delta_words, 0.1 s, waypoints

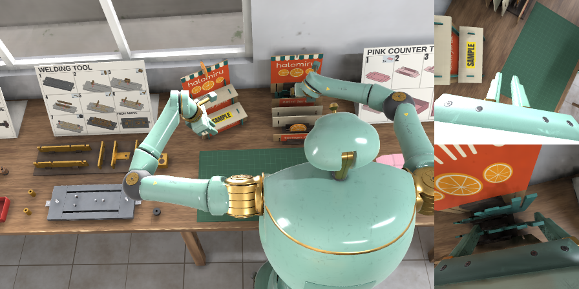R 214 1430 1064, 1 87 49, 100 0 -1, 107. L -143 1325 856, 40 91 10, 24 0 -97, 20. Base. Camera 1507, -8 86 51, 100 10 0

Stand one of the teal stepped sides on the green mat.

R down 1 close 22 L left 1 tipright 1 B500500500
